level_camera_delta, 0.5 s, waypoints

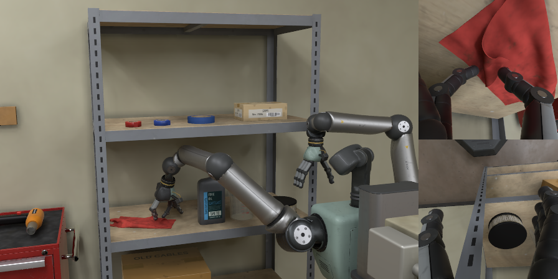R 419 434 1685, 0 100 0, -96 0 -27, 126, tips 0 -75 145, 23 74 147, 0 74 147, -23 74 147. L -217 594 1760, -25 95 17, -69 -5 -72, 26, tips 0 23 144, 23 -101 131, 0 -21 147, -23 -103 129. Camera 623, 0 15 99, 100 1 0

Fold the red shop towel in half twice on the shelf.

R501500500500500500500 L500508500499500500499t500501500i500497497m500500500r500500500
